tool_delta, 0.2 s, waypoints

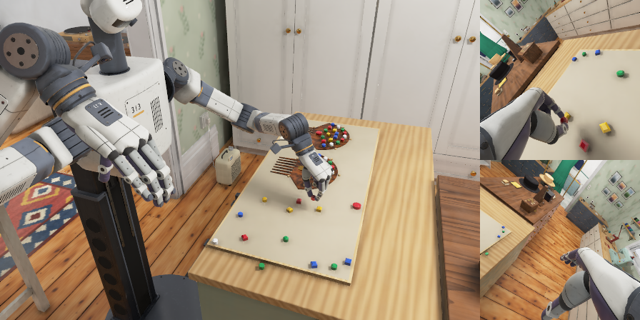R -174 317 469, 0 100 0, 93 0 -38, 96, tips 15 -12 123, 21 106 124, 4 106 125, -13 107 122, -28 104 102. L 202 697 926, 0 100 0, -68 0 73, 3, tips 15 -33 124, 16 -59 125, 7 -45 63, -10 -42 56, -22 -42 51. Base. Camera 759, -2 52 86, 100 4 0

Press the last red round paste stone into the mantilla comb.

R500500500 L443521500500500500497t502487496i502512496m500500500r500501500l501500500 B500500500
